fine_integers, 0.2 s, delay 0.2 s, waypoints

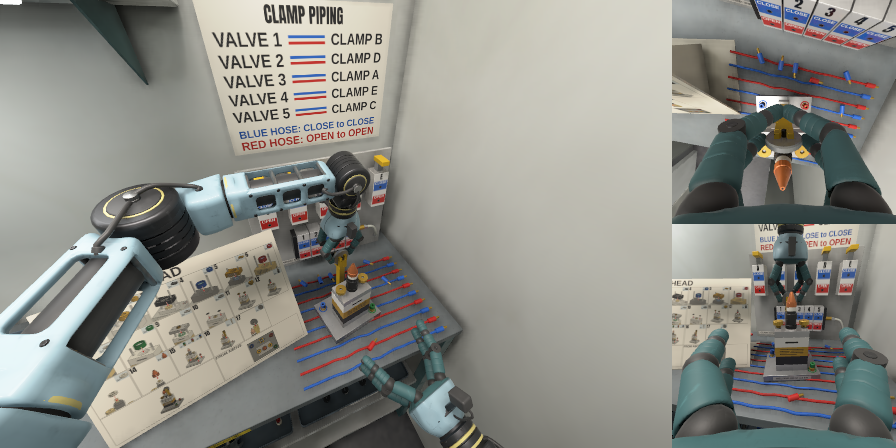R 358 -65 1011, 77 64 7, 64 -77 0, 112, tips 19 -66 131, 19 66 131, -19 66 131, -19 -66 131. L 554 79 1060, 11 10 -99, 68 -73 0, 0, tips 19 5 131, 19 -6 131, -19 -27 131, -19 27 131. Base. Camera 138 13 1476, 77 12 -62, 16 -99 0
35794,-6510,101103,-17482,-6336,-18689,11170,1858,-6595,13112,1857,6580,13117,-1857,6580,13117,-1857,-6584,13115,55385,7869,105961,-28658,-11211,-2176,0,1851,458,13056,1857,-650,13097,-1857,-2728,13098,-1857,2712,13092,0,0,0

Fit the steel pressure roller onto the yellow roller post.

35787,-6530,101100,-17407,-6435,-18725,11170,1858,-6583,13116,1857,6567,13123,-1857,6567,13123,-1857,-6567,13123,55304,7881,105926,-28668,-11222,-2176,3762,1851,3306,13155,1857,-3344,13190,-1857,-3442,13105,-1857,3512,13099,42,-88,0
